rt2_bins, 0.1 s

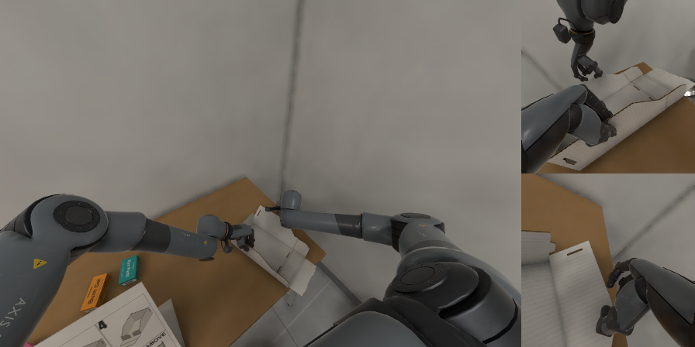R 547 -330 58, -15 6 -99, 91 -39 -16, 19, tips 17 22 108, 26 71 108, 6 44 75, -13 40 66. L 470 -134 77, -24 -10 -97, -36 93 -1, 0, tips 17 -39 123, 24 -52 125, 6 -50 124, -13 -48 121. Base. Camera 125 -35 760, 70 -31 -64, -41 -91 0

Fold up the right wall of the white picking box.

0 130 122 130 128 128 128 192 128 126 128 128 131 129 128 128 128 128 128 128 128 128 128 128 128 128 255 128 128 128 128 128 128 128 128 128 128 128 128 128 128 128
